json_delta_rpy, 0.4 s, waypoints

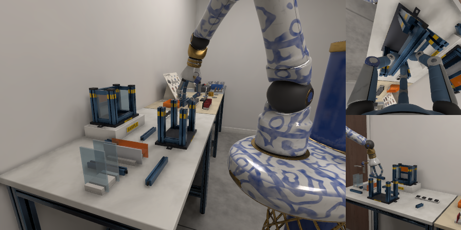R 277 -324 205, 14 -20 -97, 84 -50 23, 26, tips 0 -20 147, 18 11 145, -19 12 146. Base. Camera 495 427 355, -20 -94 -28, -98 21 1

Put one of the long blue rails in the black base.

{"arm": {"position": {"x": -19.0, "y": -19.8, "z": 0.2}, "rotation": {"roll": -1.8, "pitch": 4.8, "yaw": 0.0}, "grip": 0.09, "thumb": {"thumb_x": 0.0, "thumb_y": 15.7, "thumb_z": -6.9}, "index": {"index_x": -5.9, "index_y": -10.4, "index_z": -4.2}, "middle": {"middle_x": 4.7, "middle_y": -10.0, "middle_z": -3.5}}, "base": {"forward": 0.1, "left": 0.6, "turn_left": 0.0}}
